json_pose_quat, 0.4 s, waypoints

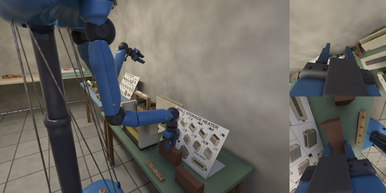R 427 -272 122, 0 0 -100, -100 -9 0, 40. L 580 317 587, 87 18 -46, -25 -64 -73, 49. Base. Camera -101 -850 708, 49 81 -32, 86 -51 0
{"right": {"position": [0.427, -0.272, 0.122], "rotation": [0.001, 0.737, -0.676, -0.001], "gripper": 0.040}, "left": {"position": [0.580, 0.317, 0.587], "rotation": [0.285, -0.794, 0.312, -0.437], "gripper": 0.049}, "base": [0.000, 0.000, 0.000]}

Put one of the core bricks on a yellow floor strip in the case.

{"right": {"position": [0.438, -0.271, 0.138], "rotation": [-0.003, 0.748, -0.664, 0.005], "gripper": 0.000}}
